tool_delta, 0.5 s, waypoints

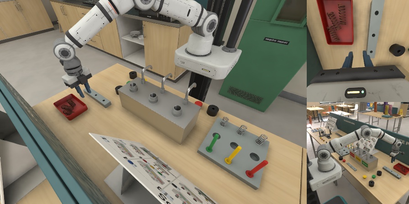R -352 445 528, 0 100 0, 55 0 84, 30. Base. Camera 556, -1 70 72, 100 2 0

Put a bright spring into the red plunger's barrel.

R382535418500500473500 B500500500
